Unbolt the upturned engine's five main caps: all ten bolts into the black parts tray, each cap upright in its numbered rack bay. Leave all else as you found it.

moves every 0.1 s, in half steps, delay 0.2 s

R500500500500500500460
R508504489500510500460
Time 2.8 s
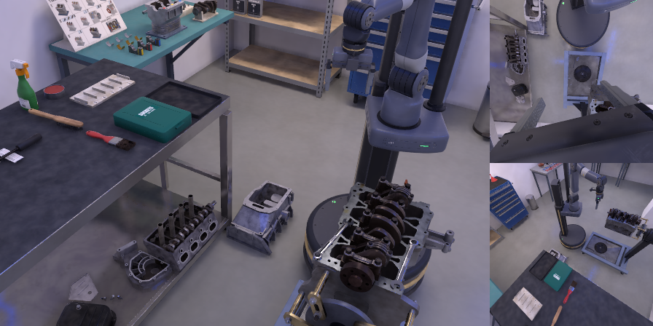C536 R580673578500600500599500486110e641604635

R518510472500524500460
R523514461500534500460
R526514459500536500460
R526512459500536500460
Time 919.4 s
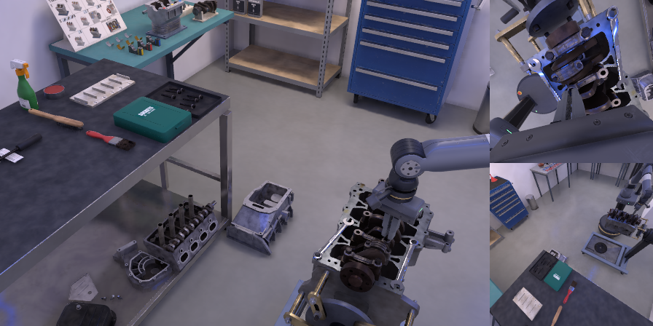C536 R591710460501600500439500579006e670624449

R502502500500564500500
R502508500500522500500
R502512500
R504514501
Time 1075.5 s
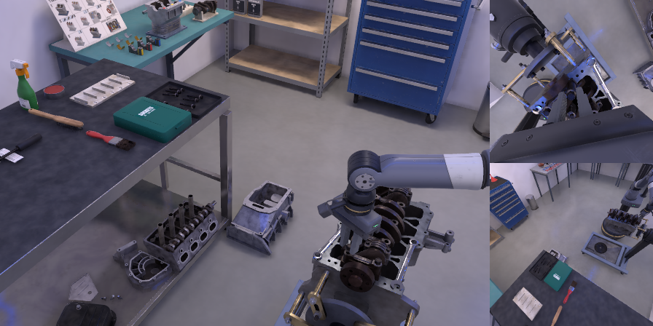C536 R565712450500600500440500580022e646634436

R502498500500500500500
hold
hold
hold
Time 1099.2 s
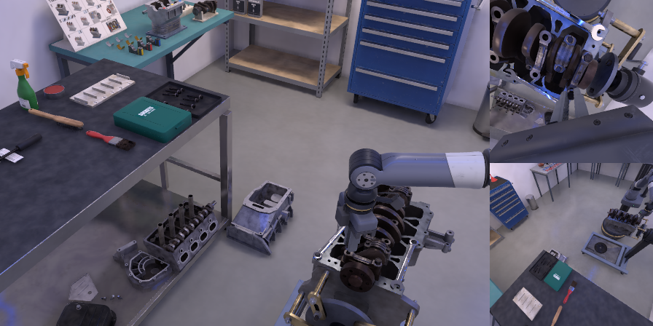C536 R566711451501600500543500409013e647633436

R500498500500390502500
R500498500498392500500
R500498498498392500500
R500498498500392502500
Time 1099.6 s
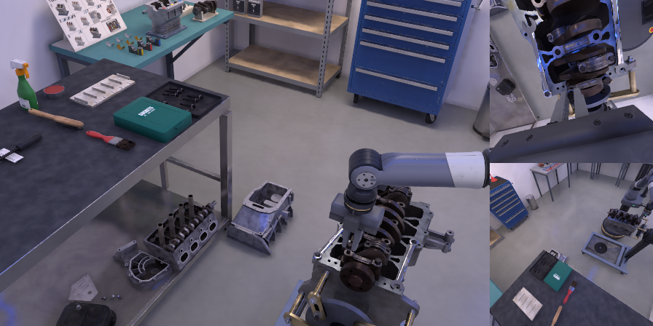C536 R566711451501600500595500468013e647633436

R500498498500392502500
R500498500500390500500
R500498500500390500500
R500498500500394500500
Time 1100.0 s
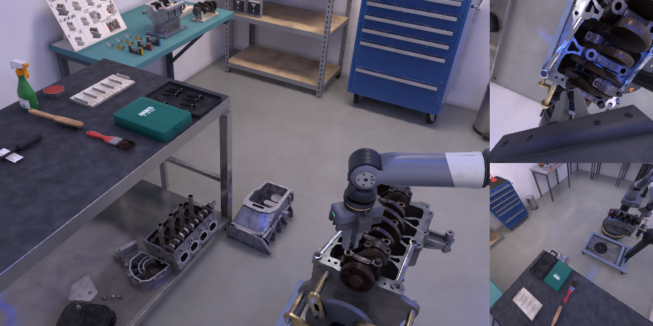C536 R566711451500600501588499547013e647633436

R500498498500400500500
R502498500498436500500
hold
R502498500500496500500
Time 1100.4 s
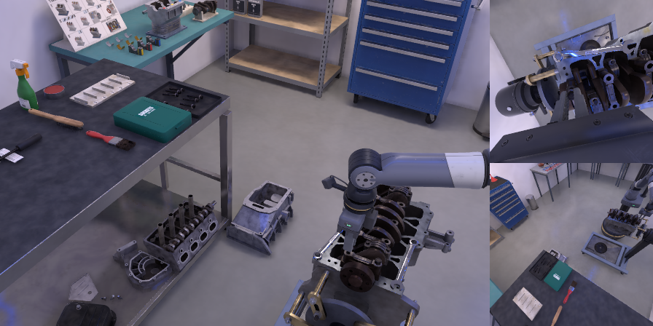C536 R565711451500600500541500591013e647633436

hold
R502498500500500500515
R502498500500500500509
hold
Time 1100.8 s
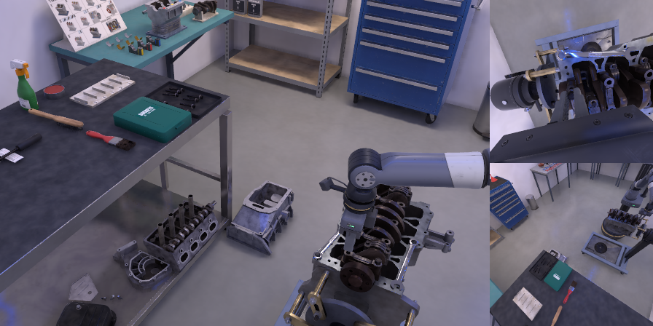C536 R565711451500600500539500592013e647633436

hold
R502498500500506502500
R502498500500544502500
R504498501500584500500
